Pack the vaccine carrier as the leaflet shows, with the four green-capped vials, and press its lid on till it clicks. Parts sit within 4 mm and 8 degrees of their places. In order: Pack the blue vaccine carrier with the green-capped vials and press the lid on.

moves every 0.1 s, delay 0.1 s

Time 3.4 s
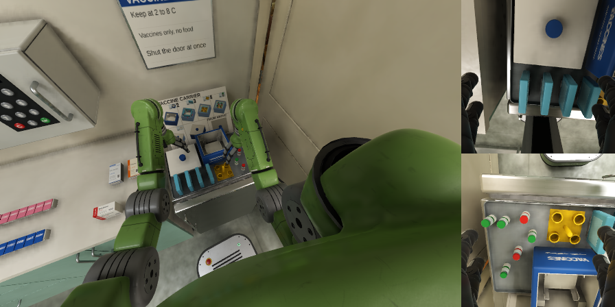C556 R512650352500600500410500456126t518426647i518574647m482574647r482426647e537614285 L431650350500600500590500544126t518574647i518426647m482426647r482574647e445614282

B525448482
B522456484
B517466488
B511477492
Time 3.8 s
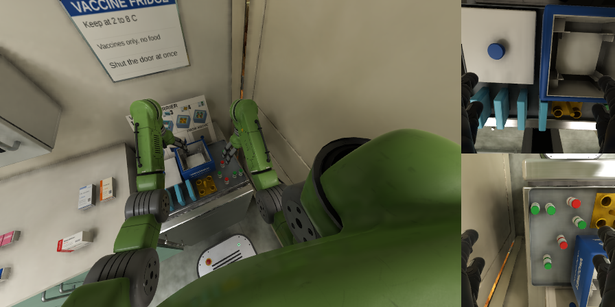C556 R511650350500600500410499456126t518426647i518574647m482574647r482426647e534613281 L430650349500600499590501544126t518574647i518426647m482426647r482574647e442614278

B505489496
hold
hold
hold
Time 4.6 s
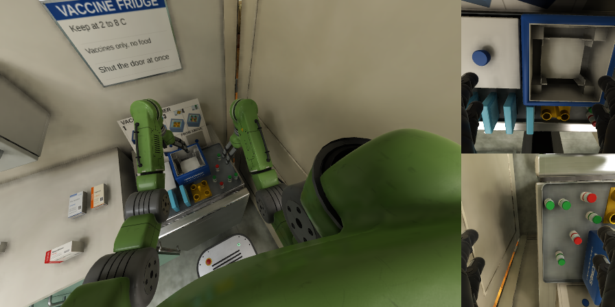C556 R512649351500600500410500456126t518426647i518574647m482574647r482426647e535614283 L431650350500600500590500544126t518574647i518426647m482426647r482574647e443614279

hold
hold
hold
L500502492500493500500t500495500i500505500m500505500r500495500
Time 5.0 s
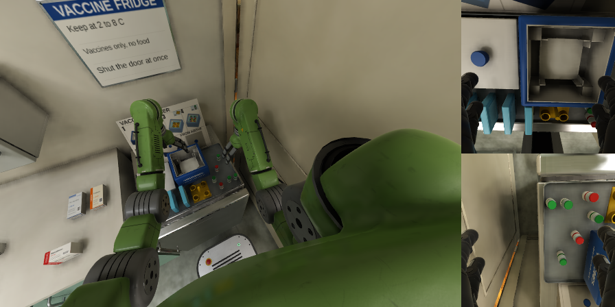C556 R512650351500600500410500456126t518426647i518574647m482574647r482426647e534614282 L431650350500600500590500544126t518574647i518426647m482426647r482574647e442614278

L502505485500485500500
L504509475500475500500t500497501i500505502m500505502r500495502
L504510467500467500500t500486503i500522504m500522504r500478504
L504513461500461499500t500498501i500504501m500504501r500496501
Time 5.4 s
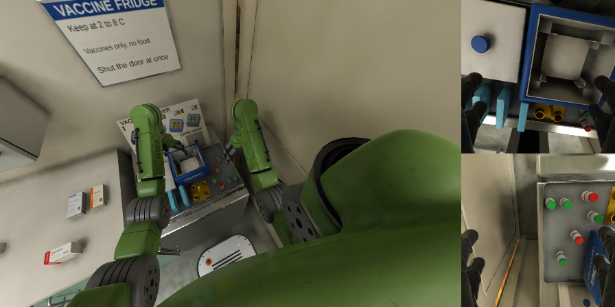C556 R512650351500600500410500456126t518426647i518574647m482574647r482426647e534614282 L431652344500600500579500562123t518569647i518431647m482431647r482569647e443617273

L504514459500458499500t500490502i500516502m500516502r500484502
L504515459499458500500t500507498i500489497m500489497r500511497
L504516460499458500500i500490497m500490497r500510497
L505516462499459500500
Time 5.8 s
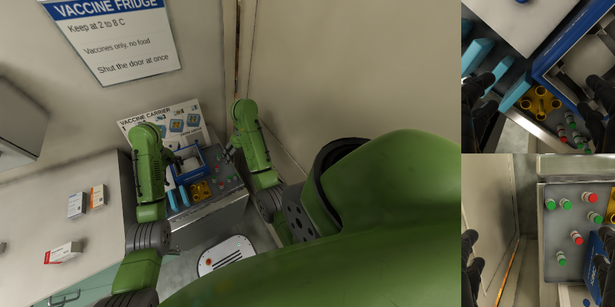C556 R512649351500600500410500456126t518426647i518574647m482574647r482426647e534614283 L433657329500600501531499595102t518562649i518443650m482443650r482557650e445624257

L505515463499461499500e505510466
Re500501500 L504512468499466499500e505504469
Re500502501 L503510474499472500500e504502475
L502507481499481500500
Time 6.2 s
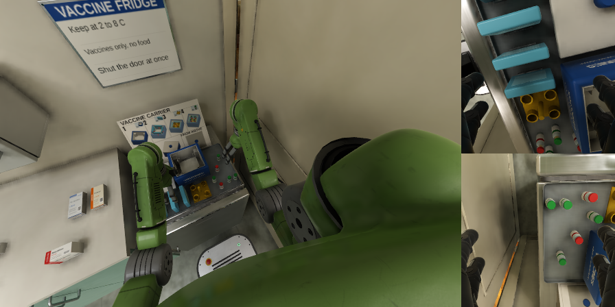C556 R512651351500600500410500456126t518426647i518574647m482574647r482426647e534615283 L435665312500600501471499596121t518569647i518432647m482432647r482568647e448630239

L502504488499488500500
L501502494499494500500
hold
hold
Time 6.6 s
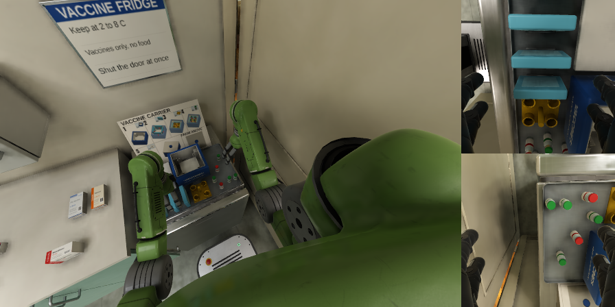C556 R512651351500600500410500456126t518426647i518574647m482574647r482426647e534615283 L436667308500600500456500590121t518569647i518432647m482432647r482568647e449630237

hold
hold
hold
L500499498
hold
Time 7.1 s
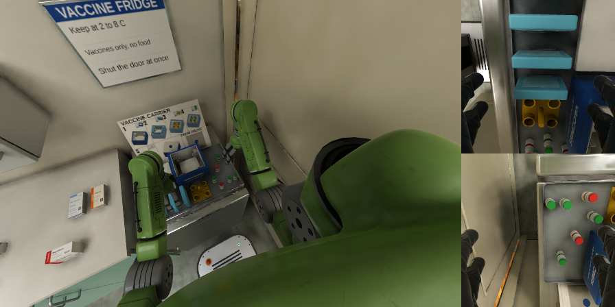C556 R512650351500600500410500456126t518426647i518574647m482574647r482426647e534615283 L436667308500600500456500590121t518569647i518432647m482432647r482568647e449630237

hold
hold
L508504500
L515509501
L513515501501499500500
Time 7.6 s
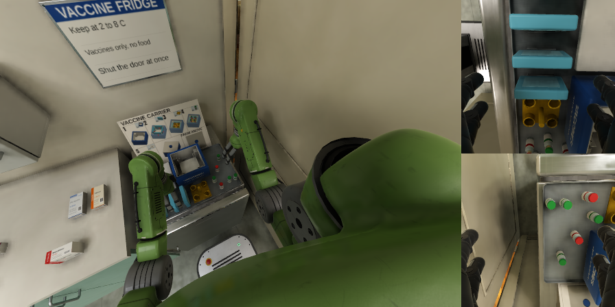C556 R512650351500600500410500456126t518426647i518574647m482574647r482426647e534615283 L437667308500600500457500590121t518569647i518432647m482432647r482568647e449631237

L507519501
L502519500
L501517500
L500516499
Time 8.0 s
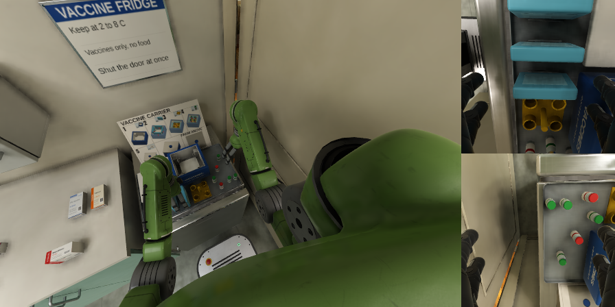C556 R512651351500600500410500456126t518426647i518574647m482574647r482426647e534615283 L440675309500600500456500590121t518569647i518432647m482432647r482568647e450636236

L500515499
L500514498
L500511499
L500506499
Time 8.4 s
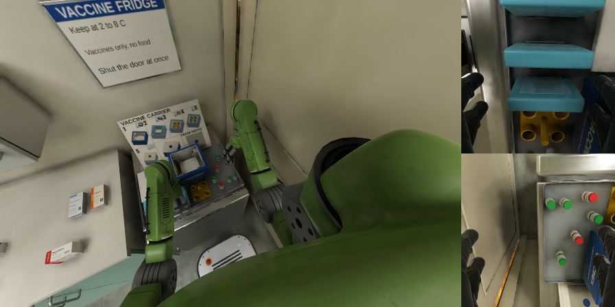C556 R512650351500600500410500456126t518426647i518574647m482574647r482426647e534615283 L441681309500600500456500590121t518569647i518432647m482432647r482568647e450638235

hold
hold
hold
Lt500491501i500510501m500510501r500492501
Lt500477504i500521504m500521504
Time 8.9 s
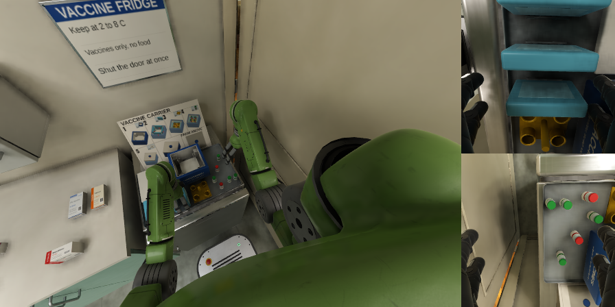C556 R512651351500600500410500456126t518426647i518574647m482574647r482426647e534615283 L441683309500600501456500590121t518569647i518432647m482432647r482568647e450639234

Lt500478503i500521503m500521503r500492500
Lt500481502i500521502m500519502r500492500
Lt500488499i500514500m500513500r500493500
Lt500490498i500511499m500515499r500491500
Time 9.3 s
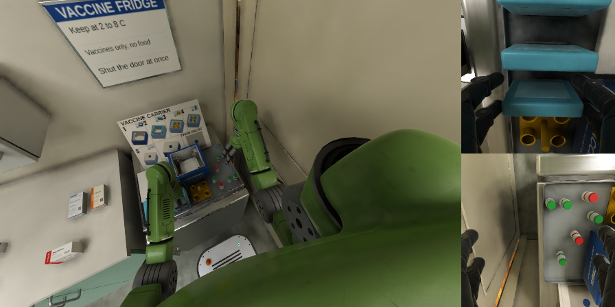C556 R512651351500600500410500456126t518426647i518574647m482574647r482426647e534615283 L441683309500600501456500590071t518543651i518457650m482452650r482560647e450639234

Lt500492497i500508498m500518499r500490500
Lt500493497i500506497m500521498
Li500505498m500521499
Lm500521498
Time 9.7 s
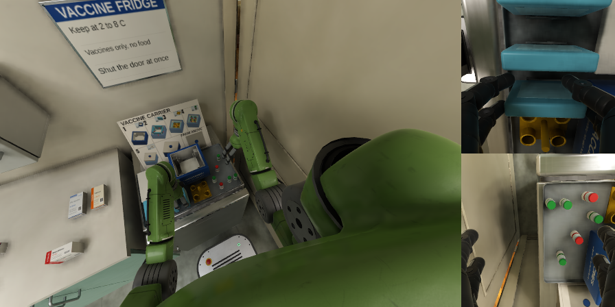C556 R512650351500600500410500456126t518426647i518574647m482574647r482426647e534615283 L441683309500600501456500590049t518532647i518467648m482456649r482563645e450639234

Lm500521498
hold
L500497499
L500488499
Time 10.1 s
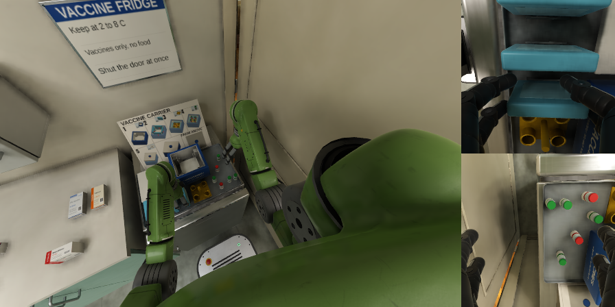C556 R512650351500600500410500456126t518426647i518574647m482574647r482426647e534615283 L441683309500600501456500590046t518531647i518469647m482459650r482565644e450639234

L500475499500501500500
L501459500500502500500
L501448503500505500500
L502449510500513500500
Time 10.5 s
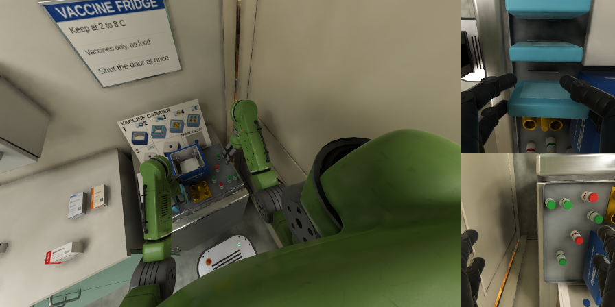C556 R512651351500600500410500456126t518426647i518574647m482574647r482426647e534615283 L441671309500600501458499591046t518531647i518469647m482459650r482566644e450635236

L503457519499523500500
L504472528499534500500
L504486535500542500500
L505495538501546500500
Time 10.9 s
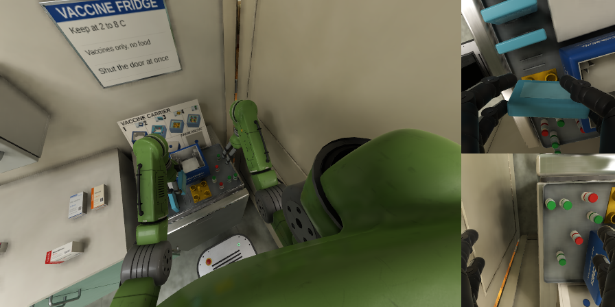C556 R512650351500600500410500456126t518426647i518574647m482574647r482426647e534615283 L442656321500600499503501600046t518531647i518469647m482459650r482566644e449619249

L505497539501547500500
L505498537501547500500
L505498536502545500500
L505499532502540500500
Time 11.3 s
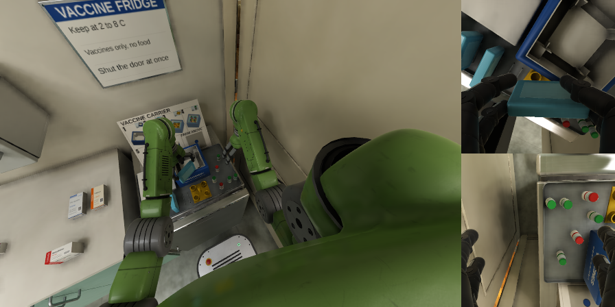C556 R512651351500600500410500456126t518426647i518574647m482574647r482426647e534615282 L444655335500600499559501581046t518531647i518469647m482459650r482566644e449614259

L504499526502533500500
L502499518501524499500
L501499511501515499500
L500499505502507500500
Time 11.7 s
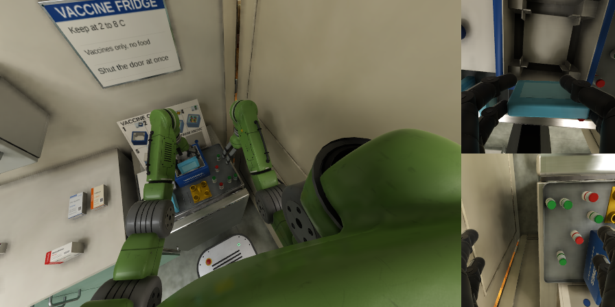C556 R512651351500600500410500456126t518426647i518574647m482574647r482426647e534615282 L445655345500600499588500548046t518531647i518469647m482459650r482566644e449609269

Le500481498
L500499499
Le499480499
L500499499500500500500
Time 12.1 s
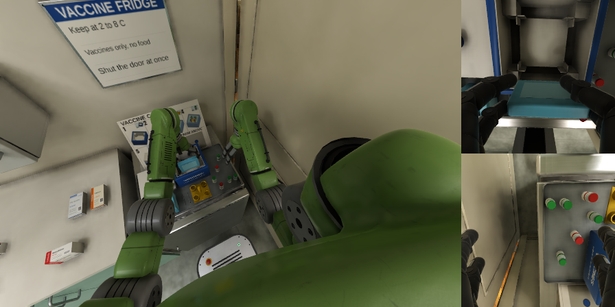C556 R512650351500600500410500456126t518426647i518574647m482574647r482426647e534615282 L445655346500600501589500545046t518531647i518469647m482459650r482566644e449609271

hold
L500501498
L499509497
L498519497
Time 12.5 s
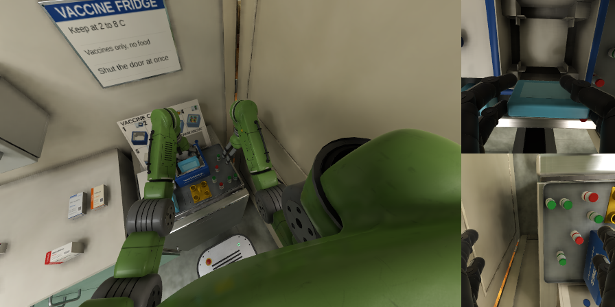C556 R512651351500600500410500456126t518426647i518574647m482574647r482426647e534615282 L445656346500600500589500545046t518531647i518469647m482459650r482566644e449609270

L498527497
L499530498
L499531499
L500530499
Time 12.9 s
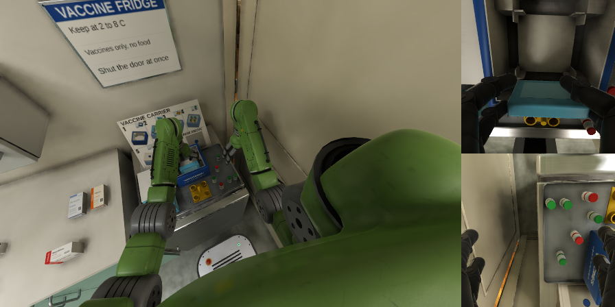C556 R512650351500600500410500456126t518426647i518574647m482574647r482426647e534615282 L445668346500600500589500545046t518531647i518469647m482459650r482566644e449614269

L500523499
L500516498
L500508498
hold
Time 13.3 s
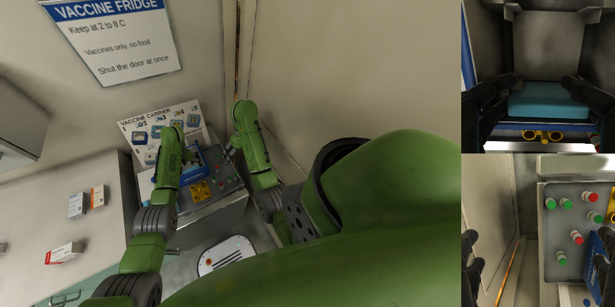C556 R512651351500600500410500456126t518426647i518574647m482574647r482426647e534615282 L445677346500600500589500545046t518531647i518469647m482459650r482566644e449619269

hold
Lm500495500r500502502
Lm500492500r500497504
Lm500489499r500494504
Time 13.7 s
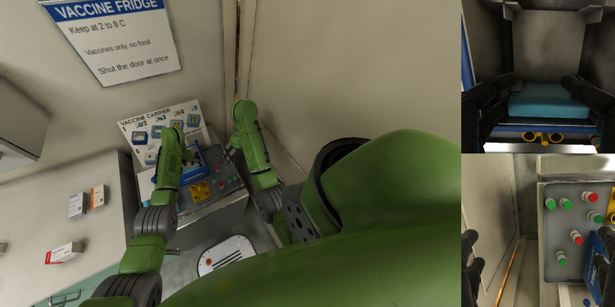C556 R512651351500600500410500456126t518426647i518574647m482574647r482426647e534615282 L445677346500600500589500545046t518531647i518469647m482456650r482567646e449619268

Lr500499502
Lm500495499r500506499
Lm500499499r500511497
Lm500503500r500510497
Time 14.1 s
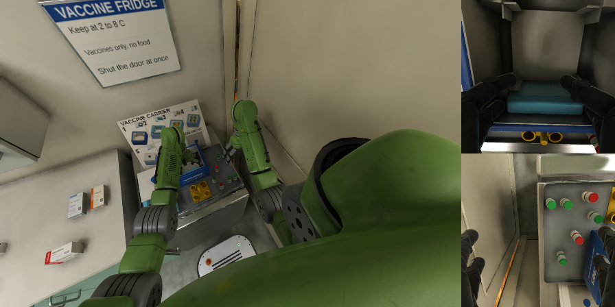C556 R512651351500600500410500456126t518426647i518574647m482574647r482426647e534615282 L445677346500600500589500545046t518531647i518469647m482452649r482568647e449619268

Lm500506500r500505498
Lm500508501r500501500
Lr500499500
Lm500503501
